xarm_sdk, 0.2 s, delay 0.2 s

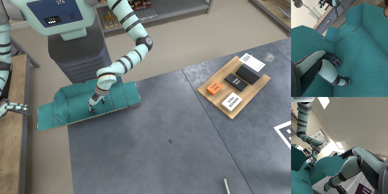R 452 -248 876, 30 83 -47, 16 45 88, 81, tips 13 -11 103, 18 87 105, 3 90 105. L 473 35 775, 0 0 -100, -44 90 0, 48, tips 13 -8 104, 18 -69 105, 4 -70 105. Base. Camera 868 176 1483, -46 14 -88, 31 95 -2
right.set_servo_cartesian([451.8, -248.4, 876.3, 118.3, 0.2, 160.1])
right.set_gripper_position(850)
right.move_thumb(12.7, -11.0, 103.1)
right.move_index(17.8, 87.5, 104.8)
right.move_middle(3.1, 89.5, 105.3)
left.set_servo_cartesian([473.2, 34.8, 774.8, -179.8, -0.1, -154.0])
left.set_gripper_position(509)
left.move_thumb(12.8, -8.5, 104.4)
left.move_index(17.6, -68.7, 105.3)
left.move_middle(3.9, -70.0, 105.1)
base.move(0.0, 0.0, 0.0)

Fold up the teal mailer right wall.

right.set_servo_cartesian([420.2, -297.2, 824.4, 120.0, -0.3, 155.2])
right.move_thumb(12.7, -11.7, 103.0)
right.move_index(17.8, 89.4, 104.6)
right.move_middle(3.2, 89.7, 105.3)
left.set_servo_cartesian([472.5, 36.2, 763.4, -180.8, -0.4, -154.0])
left.set_gripper_position(508)
left.move_thumb(13.0, -10.3, 104.5)
left.move_index(18.5, -71.2, 105.5)
left.move_middle(2.9, -70.0, 107.1)
base.move(0.0, -0.2, 0.0)
